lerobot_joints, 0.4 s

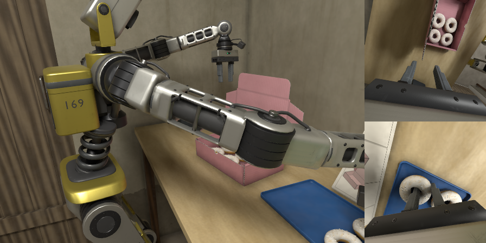R joints 58 60 -65 48 -100 78 -135, 462 -559 26, 0 0 -100, -86 -51 0, 29. L joints 98 17 -80 52 97 -103 -51, 564 120 286, -6 -14 -99, -100 -3 7, 44. Torso joints 424. Base. Camera -119 -773 477, 43 84 -32, 88 -47 -5
{"right_j1.pos": 58.5, "right_j2.pos": 59.9, "right_j3.pos": -64.8, "right_j4.pos": 48.0, "right_j5.pos": -99.7, "right_j6.pos": 78.0, "right_j7.pos": -134.8, "right_grip.pos": 26, "left_j1.pos": 97.8, "left_j2.pos": 17.3, "left_j3.pos": -79.8, "left_j4.pos": 51.8, "left_j5.pos": 97.0, "left_j6.pos": -102.8, "left_j7.pos": -50.8, "left_grip.pos": 40, "t1.pos": 423.8, "forward.pos": 0.0, "left.pos": 0.0, "turn_left.pos": 0.0}

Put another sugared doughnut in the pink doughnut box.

{"right_j1.pos": 61.2, "right_j2.pos": 64.6, "right_j3.pos": -64.3, "right_j4.pos": 62.1, "right_j5.pos": -100.4, "right_j6.pos": 83.8, "right_j7.pos": -124.7, "right_grip.pos": 25, "left_j1.pos": 97.8, "left_j2.pos": 17.3, "left_j3.pos": -79.8, "left_j4.pos": 51.7, "left_j5.pos": 97.0, "left_j6.pos": -102.8, "left_j7.pos": -50.8, "left_grip.pos": 40, "t1.pos": 423.8, "forward.pos": 0.1, "left.pos": 0.0, "turn_left.pos": 0.0}
